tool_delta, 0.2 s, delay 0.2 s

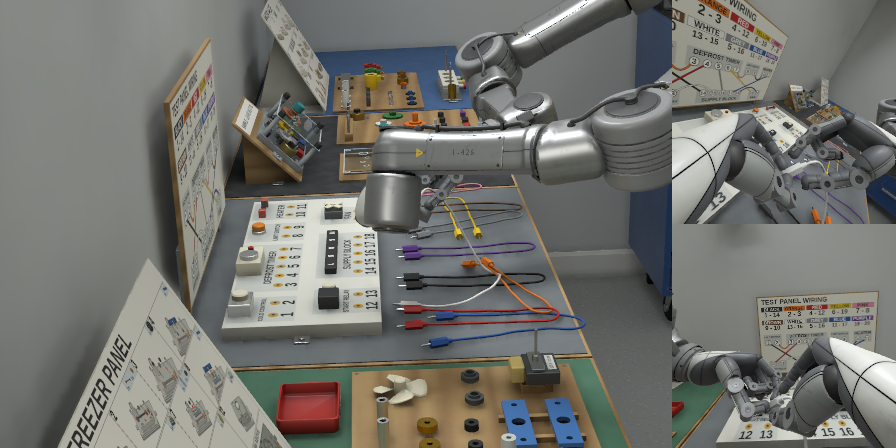R 101 569 1664, -48 68 -56, -88 -36 31, 11, tips 15 31 135, 16 69 136, 6 47 81, -11 43 72. L 88 589 1647, 56 51 65, 76 0 -65, 0, tips 18 -40 123, 19 -61 123, 7 -49 67, -11 -47 60. Base. Camera 734, -2 34 94, 100 5 0

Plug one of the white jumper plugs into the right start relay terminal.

R499500506500500500499t500500500i500500500m500500500r500500501 L500500500t503490496i502509496m500500500r500500500 B500500500
